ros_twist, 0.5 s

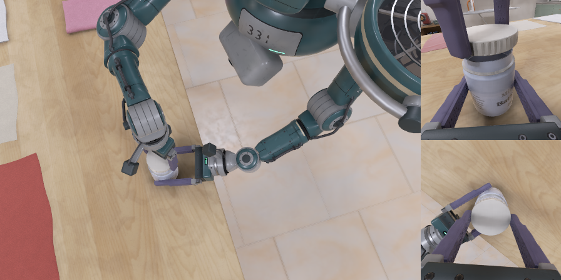R 385 -120 121, 0 0 -100, -9 -100 0, 66. L 391 -128 40, 47 -85 -26, -88 -48 0, 69. Camera 577 110 968, -32 -16 -93, -47 88 1

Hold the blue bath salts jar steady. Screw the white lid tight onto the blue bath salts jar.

right_twist: {linear: {x: 0.003, y: 0.000, z: -0.017}, angular: {x: 0.00, y: 0.00, z: -0.26}}
right_gripper: {position: 0.052}
left_twist: {linear: {x: 0.000, y: 0.000, z: 0.000}, angular: {x: 0.00, y: 0.00, z: 0.00}}
left_gripper: {position: 0.052}
